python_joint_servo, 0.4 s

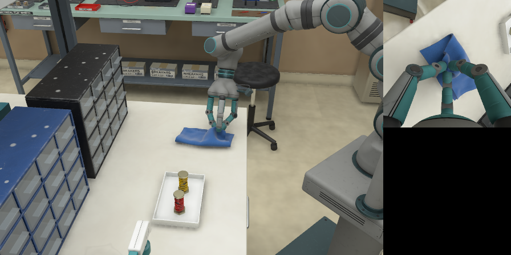R joints -20 21 23 77 29 70 -66, 504 254 45, -29 38 -88, 33 90 28, 5, tips 0 -11 178, 12 7 178, -10 6 178. Camera -307 1006 818, 65 -50 -57, -61 -79 -1
arm.servo_j([-0.354, 0.360, 0.407, 1.349, 0.510, 1.228, -1.150])
arm.gripper.move(0.005)
arm.move_thumb(0.000, -0.011, 0.178)
arm.move_index(0.012, 0.007, 0.178)
arm.move_middle(-0.010, 0.006, 0.178)

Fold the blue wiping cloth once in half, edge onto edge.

arm.servo_j([-0.341, 0.371, 0.394, 1.326, 0.503, 1.256, -1.147])
arm.gripper.move(0.000)
arm.move_thumb(0.000, 0.002, 0.170)
arm.move_index(-0.006, -0.004, 0.166)
arm.move_middle(0.008, -0.005, 0.166)
